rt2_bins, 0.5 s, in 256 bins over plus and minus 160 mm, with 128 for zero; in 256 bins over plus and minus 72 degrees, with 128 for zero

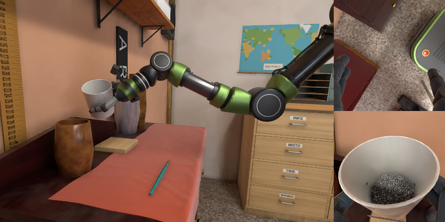R 846 -94 1082, 92 -5 -38, 15 -87 48, 78, tips 0 -46 145, 12 49 146, -12 49 147. L 345 231 653, 15 -8 -99, -87 -48 -9, 126, tips 0 75 145, 12 -74 147, -12 -74 147. Camera 474 492 1164, 23 -96 -16, -97 -24 3

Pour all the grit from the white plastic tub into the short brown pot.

0 133 138 129 123 127 128 128 128 128 128 128 128 128 128 128 128 128 128 128 128 128 128 0 128 128 128 128 128 128 128 128 128
